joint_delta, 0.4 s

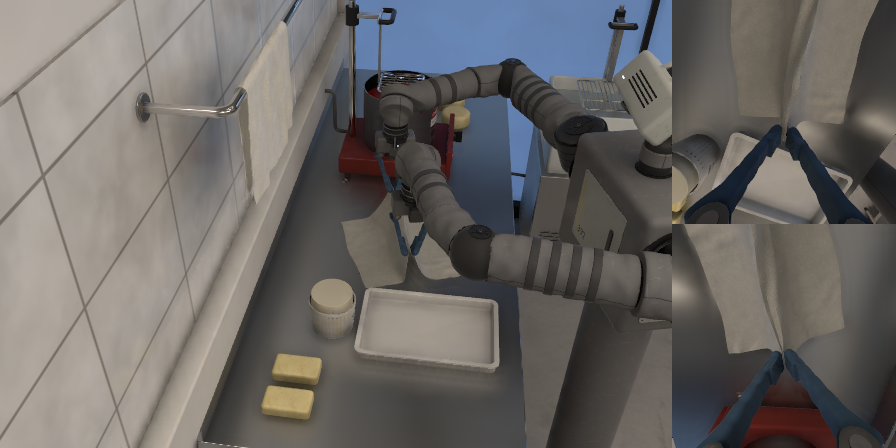R joints 68 88 -68 109 -126 109 -101, 408 -516 110, 0 0 -100, 100 -5 0, 2. L joints 91 -18 -92 71 -122 103 -35, 418 -248 109, 2 -5 -100, -100 4 -2, 7. Camera 731 1034 1168, -9 -80 -60, -99 12 -2

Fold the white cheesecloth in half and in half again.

R609447506426424668472503 L562503535397540476322499
